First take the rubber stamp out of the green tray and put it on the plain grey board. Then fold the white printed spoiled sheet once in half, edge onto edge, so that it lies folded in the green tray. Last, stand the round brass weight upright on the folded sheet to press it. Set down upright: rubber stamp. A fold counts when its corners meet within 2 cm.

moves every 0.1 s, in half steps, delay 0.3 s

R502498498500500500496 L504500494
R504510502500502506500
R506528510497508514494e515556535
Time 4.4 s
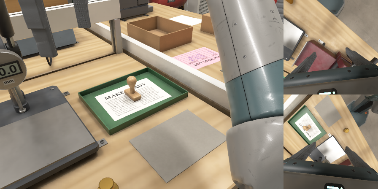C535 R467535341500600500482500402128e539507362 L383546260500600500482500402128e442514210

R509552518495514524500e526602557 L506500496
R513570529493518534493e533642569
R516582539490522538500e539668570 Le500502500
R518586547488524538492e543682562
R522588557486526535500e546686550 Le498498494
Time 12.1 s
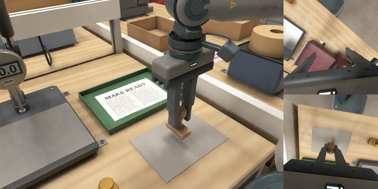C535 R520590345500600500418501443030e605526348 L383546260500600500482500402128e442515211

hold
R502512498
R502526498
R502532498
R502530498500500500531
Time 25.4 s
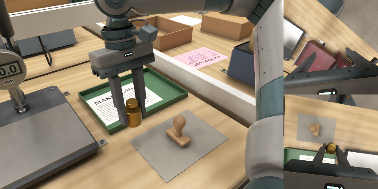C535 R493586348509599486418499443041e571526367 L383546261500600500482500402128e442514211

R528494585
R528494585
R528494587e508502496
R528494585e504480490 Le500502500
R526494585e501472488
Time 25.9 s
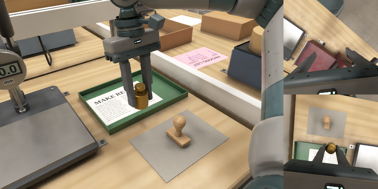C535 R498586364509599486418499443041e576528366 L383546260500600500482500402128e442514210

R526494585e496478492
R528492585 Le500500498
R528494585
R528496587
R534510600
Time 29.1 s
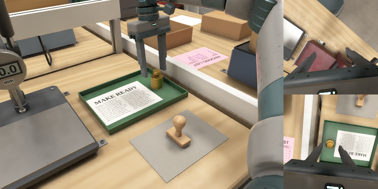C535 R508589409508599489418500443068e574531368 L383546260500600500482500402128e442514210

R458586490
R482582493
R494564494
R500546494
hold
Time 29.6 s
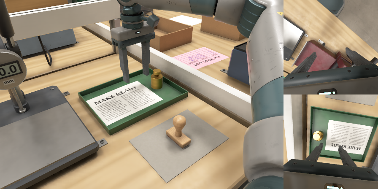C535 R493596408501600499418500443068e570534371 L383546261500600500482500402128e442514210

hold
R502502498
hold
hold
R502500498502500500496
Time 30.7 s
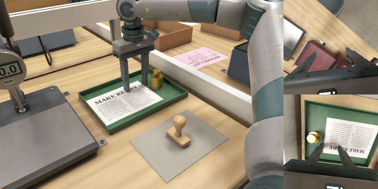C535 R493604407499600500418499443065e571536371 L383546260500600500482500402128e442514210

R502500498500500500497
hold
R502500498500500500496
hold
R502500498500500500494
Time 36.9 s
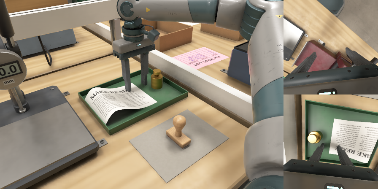C535 R493603407500600500418500443071e571536371 L383546261500600500482500402128e442514210

R496500496
R500504496
R500508496
R502508498
R502506498
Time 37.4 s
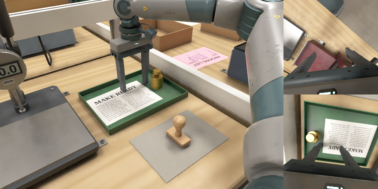C535 R492602406500600500418500443080e569536371 L383546260500600500482500402128e442514210

R502502498
hold
R502500498500500500494
hold
R502500498500500498497
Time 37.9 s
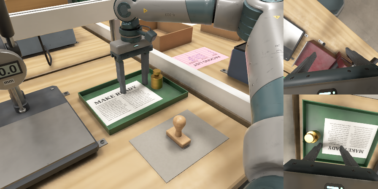C535 R491604406500600500418500443080e570537371 L383546260500600500482500402128e442514210

hold
hold
hold
R502500498502500500496
hold
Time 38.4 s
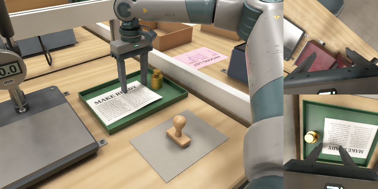C535 R491603406500600500418500443071e569537371 L383546260500600500482500402128e442514210

hold
hold
hold
hold
hold
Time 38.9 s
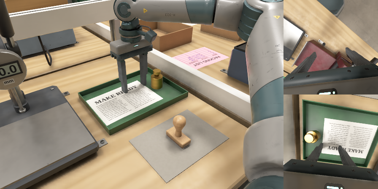C535 R491603406500600500418500443067e570536371 L383546260500600500482500402128e442514210

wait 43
R502500498500500500493
hold
hold
hold
R502500498500500500494
hold
hold
hold
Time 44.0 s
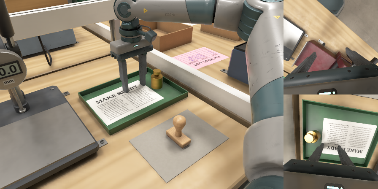C535 R491603406500600500418500443060e570537371 L383546260500600500482500402128e442514210

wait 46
R502500498500500500493
hold
hold
hold
hold
hold
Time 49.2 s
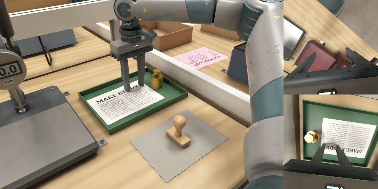C535 R491603406500600500418500443047e570537371 L383546260500600500482500402128e442514210

R502494498
R504490500500500500523
R506486502500500502500
R510486504498500502531
R512490503498500504500
R510496502
R508502500
R504506500500500502500
R502508498
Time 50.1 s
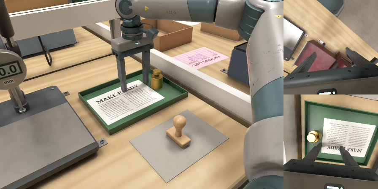C535 R492602407499600499418499443080e570536371 L383546260500600500482500402128e442514210

R502506498
R502504498
hold
hold
R496500494
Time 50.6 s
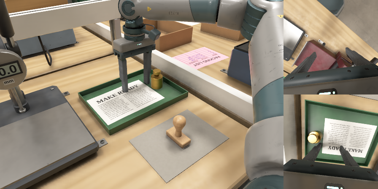C535 R493603407498600499418497443080e571536371 L383546260500600500482500402128e442514210

R492500492500500498500
R487498487
R485498485
R485498485
R487498487
R489498487
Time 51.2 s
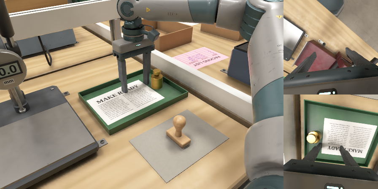C535 R492604407499600499418499443080e570536371 L383546261500600500482500402128e442514210

R487498487
R485498487
R485498487500500502496
R490494490
R494490494500500502492
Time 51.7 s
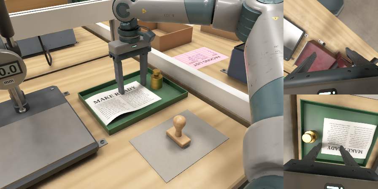C535 R490604405499600499418499443080e569537372 L383546261500600500482500402128e442514210

R500484496
R502480498500500500490
R504478500498500504500
R506476500496500506492
R506472500494500510500
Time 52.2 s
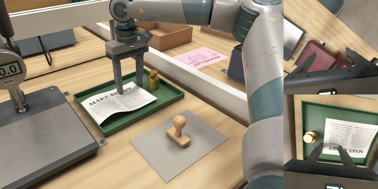C535 R488603404499600499418498443068e568538372 L383546260500600500482500402128e442514210

R506474500494500510500
R504480500
hold
hold
hold
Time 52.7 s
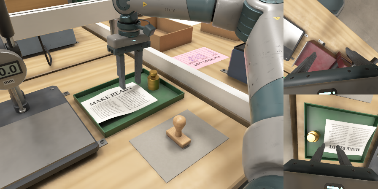C535 R488599404495600496418494443050e569537371 L383546261500600500482500402128e442514210

hold
R499498480502500498515
R494502462504498494535
R489504441506498490500
R487508433509498488505
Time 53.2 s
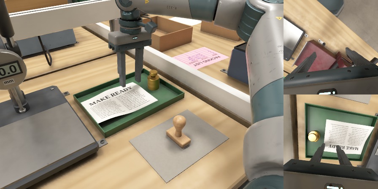C535 R488597404493600495418492443051e570537371 L383546261500600500482500402128e442514210

R489516441506498490500
R494526456504498494500
R497530474
R501526486
R504516494500500500500
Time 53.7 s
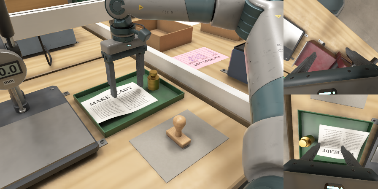C535 R486599394499600500418499442090e569536371 L383546260500600500482500402128e442514210

R508506498
R512500501
R514500503
R512500503
hold
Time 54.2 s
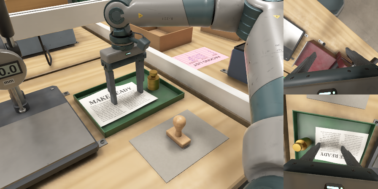C535 R486603392500600500419500442090e569536371 L383546260500600500482500402128e442514210

hold
hold
R502500498500500500494
R500500496500500500490
R500500496500500500490
R498500496500500500492
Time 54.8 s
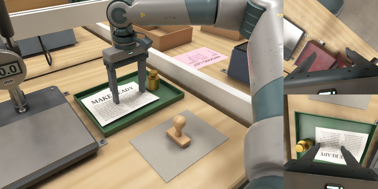C535 R488603393500600500418500442090e570535371 L383546260500600500482500402128e442514210

R498500496
R498500496500500500494
R498500496
R498500496
hold
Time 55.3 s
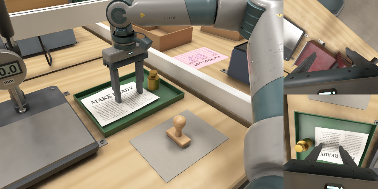C535 R487603393500600500418500442066e570535371 L383546260500600500482500402128e442514210

hold
R500500496
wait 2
R500482496500500500504
R498464496500500500515
R492444498
R488434497500500500509
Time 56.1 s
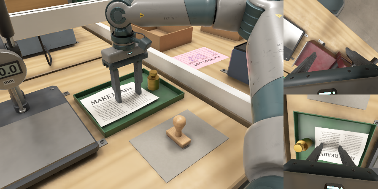C535 R487603392500600500418500442066e570536371 L383546260500600500482500402128e442514210

R484434499
R484440499
R490458500
hold
hold
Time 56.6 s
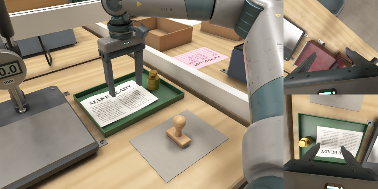C535 R485595392500600500418500442090e567535371 L383546260500600500482500402128e442514210

hold
R500496498
hold
hold
R486500491502500500487
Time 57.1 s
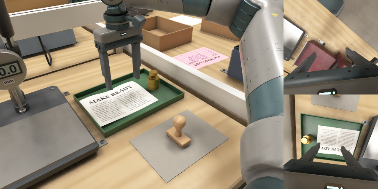C535 R484590392500600500418500442090e565535372 L383546261500600500482500402128e442514210

R469502483502500500466
R445508474
R429510469500500500484
R427510467
R437508469
R457504478
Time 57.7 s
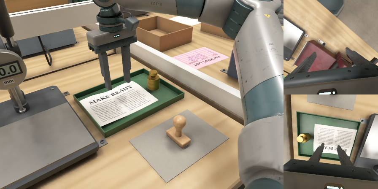C535 R478590390501600500418501442045e562536373 L383546260500600500482500402128e442514210

hold
hold
hold
hold
hold
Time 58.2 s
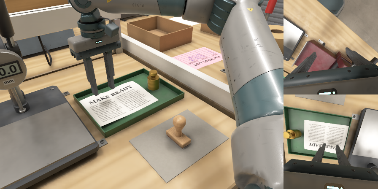C535 R468592386501600500418501442045e552532373 L383546260500600500482500402128e442514210

R518498511498500502509
R535500528498500506525e530538507
R552502544496500508500e548532502 Le498502500
R562504553494500510500e558502491
R571506561494500510517e563480481
R581506570494500510500e565480479
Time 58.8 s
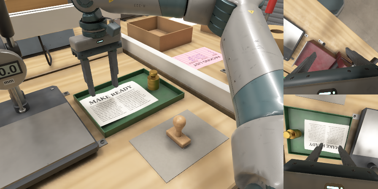C535 R470592388499600499418499442070e554534374 L383546260500600500482500402128e442514211

R579516567494500510504
R566534557
R544546536496500504500
R523546519
R508534504500500500500
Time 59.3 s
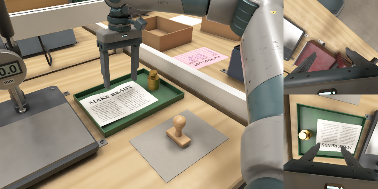C535 R483594400492600495419491442091e567533371 L383546260500600500482500402128e442514210

R496518494
R492506490502500500494
R492500490
R496496494500500502488
R500492498
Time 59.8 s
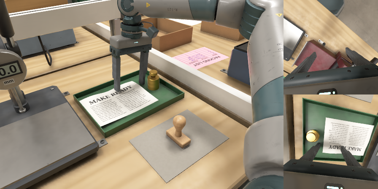C535 R487601404490599493419488442091e570535371 L383546261500600500482500402128e442514210

R506488500496500506484
R510482504496500508500
R512480505494500510484
R514478507491500514500
R514480507489500514485
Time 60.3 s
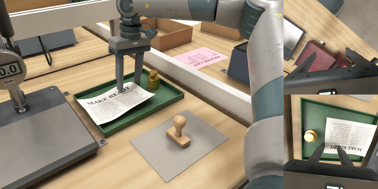C535 R487601404490599492419487442056e570535371 L383546261500600500482500402128e442514210

R514480507489500516500
R512484505489500516488
R512488505491500514500
R512494505494500510487
R514498505496500506500
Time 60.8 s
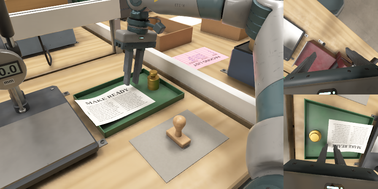C535 R489598405481597486421476444013e575536369 L383546260500600500482500402128e442514210

R512498505
hold
R506498500
hold
hold
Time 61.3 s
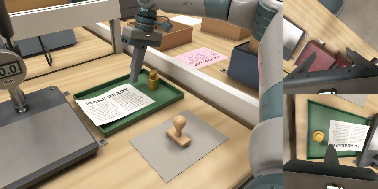C535 R491597407475595482422470445000e577536369 L383546260500600500482500402128e442514210

hold
R489486483502500498510
R475474467504500494519
R456464444508500490500
R441462427511500486509
R430466415511500486500
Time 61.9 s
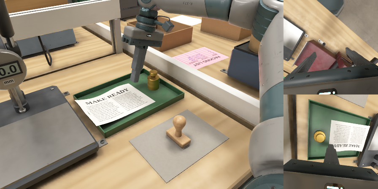C535 R491597407475595482422470445003e577536369 L383546261500600500482500402128e442514210

R424476407511500486510
R422484405509500486500e429498519
R420490402509500486508e419508523 Le500504502
R424496409509500488500e415510522
R428502417508500490500e417486510
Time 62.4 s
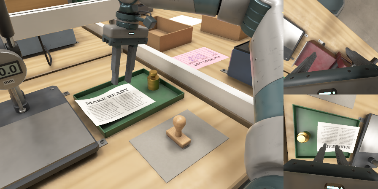C535 R480591394483598488420480443038e570534370 L383546260500600500482500402128e442514210

R435510427506500492503e424456497 Le500500500
R441518437504500494500
R454518450502500496500
R471512467502500498500
hold
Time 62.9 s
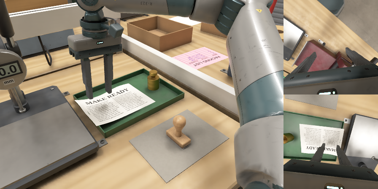C535 R465591377492600495419491442049e555531373 L383546261500600500482500402128e443515212

hold
R500498498
hold
hold
R502508496
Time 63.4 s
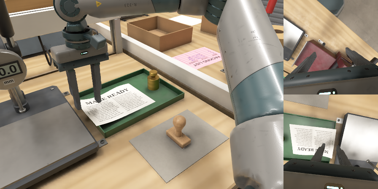C535 R459593371495600496419494442049e548525371 L383546260500600500482500402128e442514210

R502518496
R502526496
R502528496500500500496
R500526496
R500522494500500500490
R498516494
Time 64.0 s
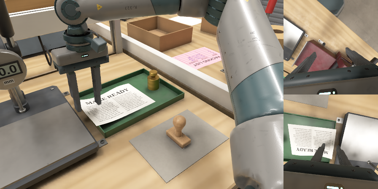C535 R459596371495600496419493442049e548526372 L383546260500600500482500402128e442514210

R496514494500500500490
R496510494
R494508494
hold
hold
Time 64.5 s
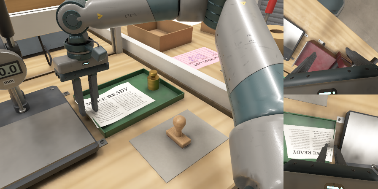C535 R459600371495600496419493442027e548528372 L383546261500600500482500402128e442514210

R498508496498500502492
hold
L504500496
hold
R500510496498500502493
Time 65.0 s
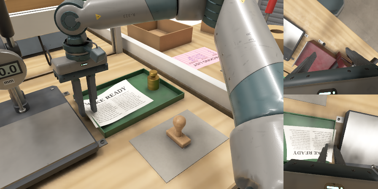C535 R458600370495600497418494442023e547527372 L383546260500600500482500402128e442514210

hold
R502510498
hold
hold
hold
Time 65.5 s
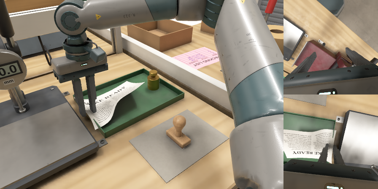C535 R458600370495600497418494442020e547527372 L383546260500600500482500402128e442514210

R500508496
hold
hold
hold
hold
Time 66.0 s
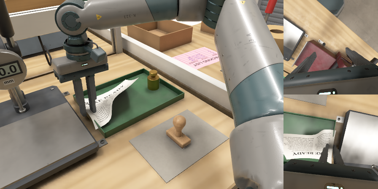C535 R458600370495600497418494442018e547527372 L384546260500600500482500402128e442514210

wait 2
R500502496
R500496496498500500495
R500492496
R500486496500500500493
R500484496 L504500494
R500484496500498502494
R500486496500498502495
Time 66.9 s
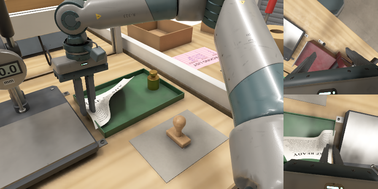C535 R458600370495600496418494443015e547527372 L383546261500600500482500402128e442514210

R502490496
R500490498
hold
R500490496
R502490496
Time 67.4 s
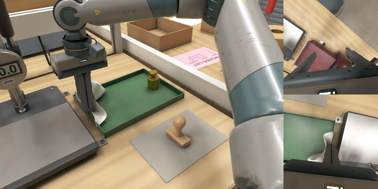C535 R458598370495600496419494442002e547526372 L383546261500600500482500402128e442514210

R502484498
R504478498
R506472500
R508470500
hold
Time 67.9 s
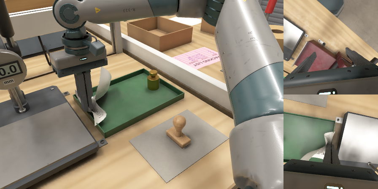C535 R458596370495600496419494442002e547526372 L383546261500600500482500402128e442514210

R506486500
hold
hold
hold
hold
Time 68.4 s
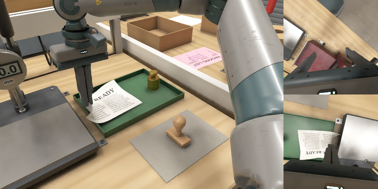C535 R459592371494600496419493442002e548525371 L383546260500600500482500402128e442514210

R504486500
R506476500
R506466502
R508460502
R510458502
